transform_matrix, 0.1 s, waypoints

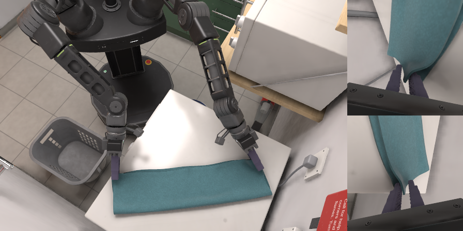R 763 -128 883, 68 -27 -68, 68 -10 72, 18. L 866 380 884, 71 34 -61, -67 9 -73, 18. Camera 1028 4 1810, -42 13 -90, 27 96 1
right matrix: 0.262 0.683 0.682 0.763 0.959 -0.102 -0.265 -0.128 -0.112 0.723 -0.682 0.883; gripper: 0.018
left matrix: 0.192 -0.674 0.714 0.866 -0.936 0.094 0.340 0.380 -0.296 -0.733 -0.612 0.884; gripper: 0.018

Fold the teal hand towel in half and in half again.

right matrix: 0.264 0.677 0.687 0.755 0.958 -0.100 -0.269 -0.126 -0.114 0.729 -0.675 0.887
left matrix: 0.193 -0.674 0.713 0.855 -0.935 0.093 0.342 0.375 -0.297 -0.733 -0.612 0.887; gripper: 0.019
